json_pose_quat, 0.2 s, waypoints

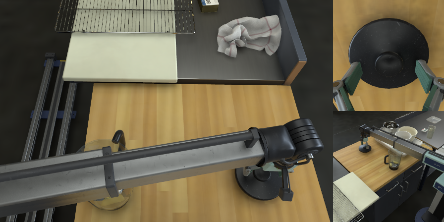R 232 -991 31, 0 1 -100, 3 100 1, 90. Base. Camera -13 -676 792, 50 -5 -86, -2 -100 5
{"arm": {"position": [0.232, -0.991, 0.031], "rotation": [0.001, 0.015, 1.000, 0.003], "gripper": 0.090}, "base": [0.000, 0.000, 0.000]}

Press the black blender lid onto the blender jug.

{"arm": {"position": [0.232, -0.991, 0.030], "rotation": [0.002, 0.015, 1.000, 0.003]}}
